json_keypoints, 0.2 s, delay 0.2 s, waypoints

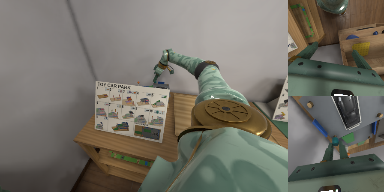R 475 -678 164, 34 7 -94, -19 98 0, 19. L 387 138 263, -1 -1 -100, -1 100 -1, 110. Base. Head -54 39. Camera 142 -70 544, 46 -63 -62, -81 -59 0
{"right": {"points": [434.0, -686.7, 276.3, 478.7, -697.3, 163.8, 471.1, -659.3, 163.8]}, "left": {"points": [387.5, 138.8, 383.0, 386.1, 203.1, 262.7, 387.3, 73.2, 263.4]}, "base": [0.0, 0.0, 0.000], "head": [-0.941, 0.672]}

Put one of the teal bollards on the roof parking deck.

{"right": {"points": [433.4, -686.4, 269.3, 476.9, -688.1, 157.1, 473.0, -668.0, 157.1]}, "left": {"points": [386.4, 138.7, 383.4, 386.4, 203.7, 263.4, 386.4, 73.7, 263.4]}, "base": [0.2, 0.1, 0.000]}
